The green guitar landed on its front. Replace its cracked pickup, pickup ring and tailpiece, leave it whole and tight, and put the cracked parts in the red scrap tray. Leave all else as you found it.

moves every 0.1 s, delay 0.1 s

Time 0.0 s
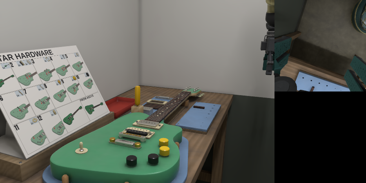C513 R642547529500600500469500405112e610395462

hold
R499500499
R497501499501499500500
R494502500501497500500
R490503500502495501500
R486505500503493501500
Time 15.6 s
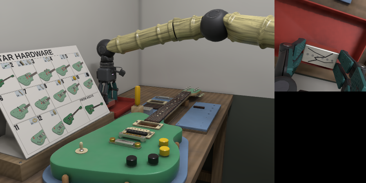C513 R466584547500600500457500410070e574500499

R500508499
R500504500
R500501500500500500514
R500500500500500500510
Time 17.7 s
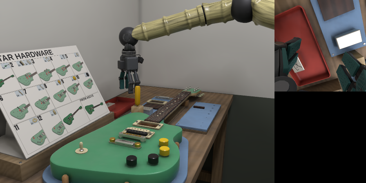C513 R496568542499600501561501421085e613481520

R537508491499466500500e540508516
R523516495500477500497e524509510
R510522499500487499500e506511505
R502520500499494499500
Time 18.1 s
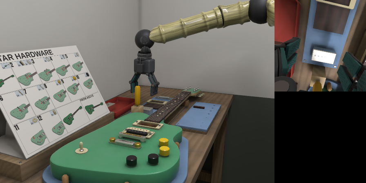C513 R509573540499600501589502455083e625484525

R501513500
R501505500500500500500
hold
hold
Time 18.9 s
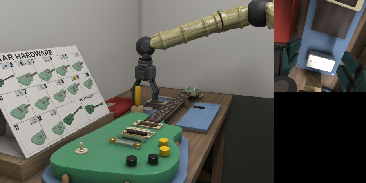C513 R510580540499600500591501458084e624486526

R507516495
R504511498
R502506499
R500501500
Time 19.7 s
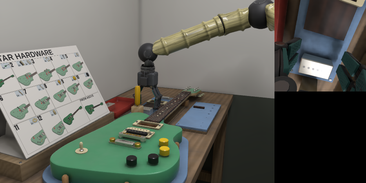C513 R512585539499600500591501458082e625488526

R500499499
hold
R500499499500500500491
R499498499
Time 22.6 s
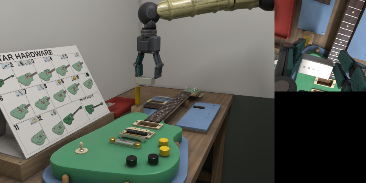C513 R513546503499600501591501458069e631469522

R502518443e488498496
R500527444e483499495
R499530448e481500495
R499529454e479501494
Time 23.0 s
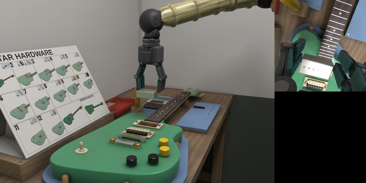C513 R514556483500600501591501458069e624468519

R499528464e481503495
R499526474e484506497
R500520485
R500513494
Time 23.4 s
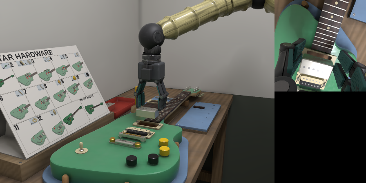C513 R514567471500600500591500458069e617469518

R501506498
hold
hold
hold
hold
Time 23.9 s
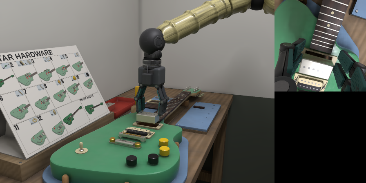C513 R514569471500600500591500458069e617470518

hold
R500500500
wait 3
R500500500
R501503500
R501504501
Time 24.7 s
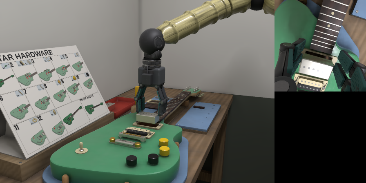C513 R514569471500600500591500458069e617470518

R501504500
R500503500
R500503499
R500503499
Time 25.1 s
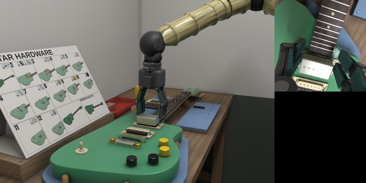C513 R514572471500600500591500458069e616471518

R500503499
R500505500
R500507500
R499498500
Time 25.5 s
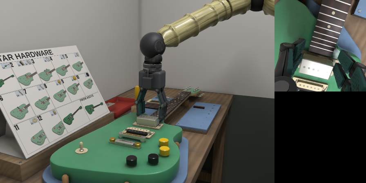C513 R514573471499600500591501458069e616472518

hold
hold
hold
hold
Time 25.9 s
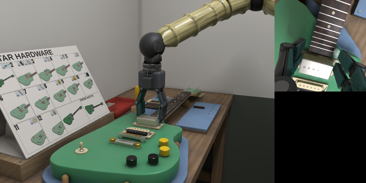C513 R514572471500600500591500458069e616471518

hold
R500500500
R500502500
R500504500
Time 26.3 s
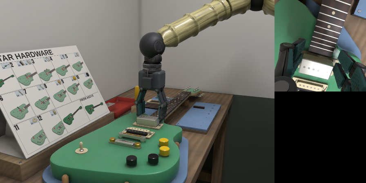C513 R514573471499600500591500458069e616471518

R501504500
R500503500
R500503500
R500504500
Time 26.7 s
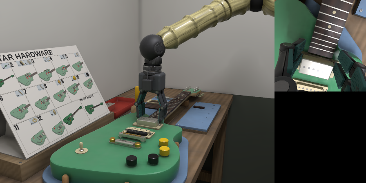C513 R514574471499600500591500458069e616471518

R500505501
R500504501
hold
hold
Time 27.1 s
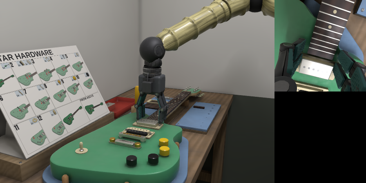C513 R514576471499600499591500459069e615472518

R500499500500500500500
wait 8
R500500499500500500514
R500500499500500500511
hold
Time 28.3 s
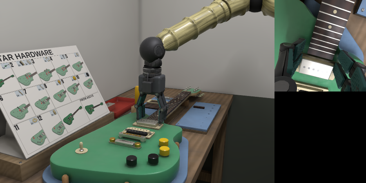C513 R514576471499600499591500459079e615472518

hold
hold
hold
R499490500501500500500
R497482497501502500493
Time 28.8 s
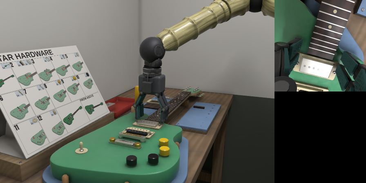C513 R514575471499600500591500458080e615471517

R489480487500515500500
R480484477500530500484e476485483
R474491472500540499500e468484478
R473497472500546500491e465484475
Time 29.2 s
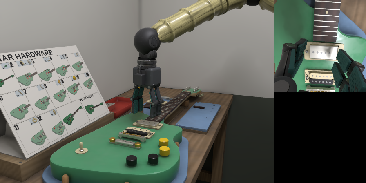C513 R507568462500600500568500427064e607464511

R474499474500549500500e467484474
R476499476500551500490e470484473
R476499476500552500500e472483472
R476499475500551501491e472483470
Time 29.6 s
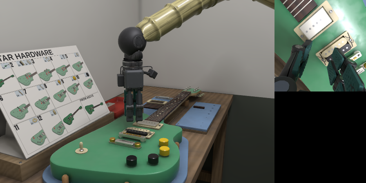C513 R496568451501600500498500400044e593457498

R475499473500551501500e471483466
R474498471500551500494e470484463
R474502471500546500500e469488463
R475507474500537501500e471494466
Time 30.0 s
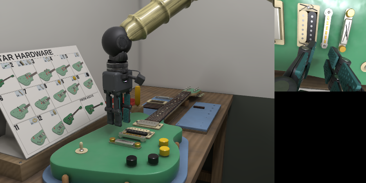C513 R485568439501600500430501428029e580451482

R483512483500523501500e479500477
R493513492500510500500e488504490
R499508498
R500503499
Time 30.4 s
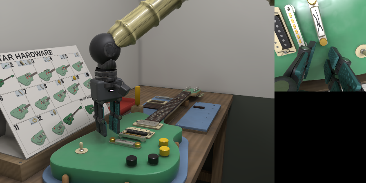C513 R480573434501600500416501445029e574451475

hold
hold
R502503499500500500496
R503507498
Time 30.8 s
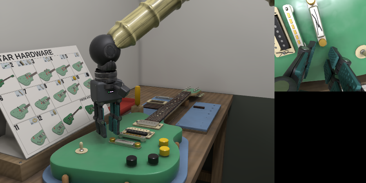C513 R480573434500600500416501445025e573451475

R503508498
R501506499
R500503500
R500501500500500501475
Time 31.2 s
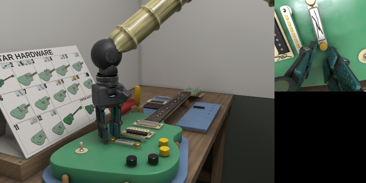C513 R481576433501600500416501445025e573452475

hold
hold
hold
R500499499500496500500
